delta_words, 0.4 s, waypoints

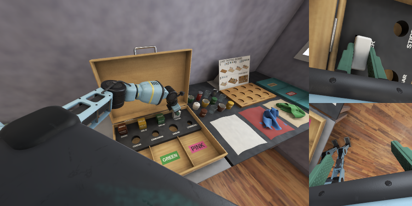R 563 208 85, 0 100 0, 90 0 -43, 110. L 161 561 501, 36 93 12, 33 0 -94, 25. Base. Head 26 43. Camera 1446, 0 68 73, 100 0 0

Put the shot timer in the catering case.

R right 0 tipaway 0 L down 10 tipleft 1 close 24 B499501500 E500500
